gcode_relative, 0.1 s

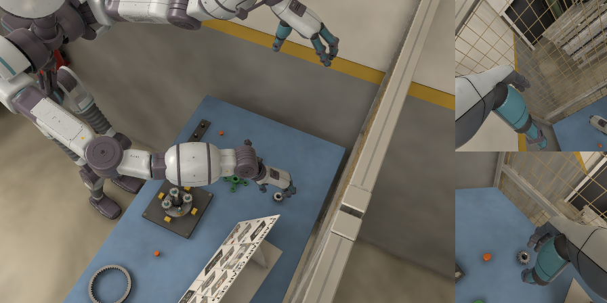R 981 97 67, -2 1 -100, 89 45 -2, 54, tips 21 20 153, 34 96 155, 9 95 154. L 952 189 669, 7 17 -98, -98 -15 -10, 119, tips 21 14 152, 30 -130 154, 6 -130 154. Camera 1253 -597 1458, -31 45 -84, 83 56 -1

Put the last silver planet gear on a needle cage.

T1 G91 G1 X2.7 Y2.1 Z-4.0 A-0.3 B-0.2 C-1.0 S54.7
T2 G91 G1 X-0.1 Y-0.1 Z0.0
